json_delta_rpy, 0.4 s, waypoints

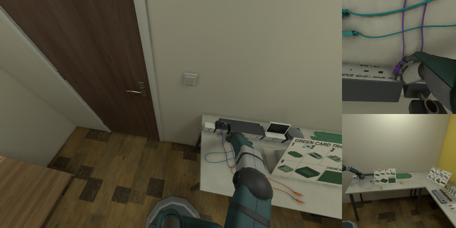R 328 729 61, 47 80 -36, -35 -21 -91, 0, tips 17 47 123, 24 81 125, 5 41 64. Base. Head 100 54. Camera -73 245 877, -10 58 -81, 98 17 0

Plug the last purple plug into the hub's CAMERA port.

{"arm": {"position": {"x": -0.1, "y": -0.4, "z": -1.0}, "rotation": {"roll": -0.1, "pitch": 0.0, "yaw": 0.0}, "grip": 0.16, "thumb": {"thumb_x": -3.4, "thumb_y": -15.4, "thumb_z": 3.9}, "index": {"index_x": 0.1, "index_y": 1.5, "index_z": 0.0}, "middle": {"middle_x": 0.0, "middle_y": -0.1, "middle_z": 0.0}}, "base": {"forward": -0.1, "left": 0.0, "turn_left": 0.0}}
